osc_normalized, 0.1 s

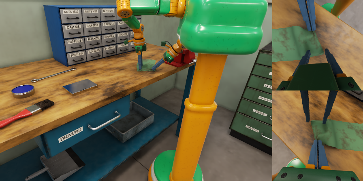R 205 219 898, 14 65 -74, 99 -14 6, 2. L 204 305 912, 3 -11 -99, -99 14 -4, 48. Camera -830 361 1293, 88 -3 -48, -1 -100 4

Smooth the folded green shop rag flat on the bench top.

[0.000, 0.000, 0.000, 0.000, 0.000, 0.000, 1.00, 0.007, -0.001, 0.010, 0.006, 0.000, 0.000, -0.20]
